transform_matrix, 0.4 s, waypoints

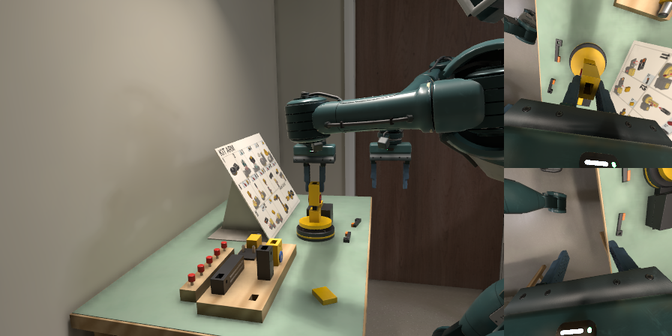R 332 -199 890, 0 0 -100, 95 30 0, 74. L 488 -30 902, 2 -1 -100, 95 31 1, 28. Base. Camera 3 923 1164, 58 -79 -18, -81 -58 -5
right matrix: -0.305 0.952 0.003 0.332 0.952 0.305 0.000 -0.199 -0.001 0.002 -1.000 0.890; gripper: 0.074
left matrix: -0.312 0.950 0.015 0.488 0.950 0.312 -0.006 -0.030 -0.010 0.013 -1.000 0.902; gripper: 0.028
base: 0.000 0.000 0.000

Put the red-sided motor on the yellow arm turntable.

right matrix: -0.305 0.952 0.003 0.332 0.952 0.305 0.000 -0.199 -0.001 0.003 -1.000 0.890
left matrix: -0.312 0.950 0.014 0.487 0.950 0.313 -0.004 -0.029 -0.008 0.012 -1.000 0.900; gripper: 0.000
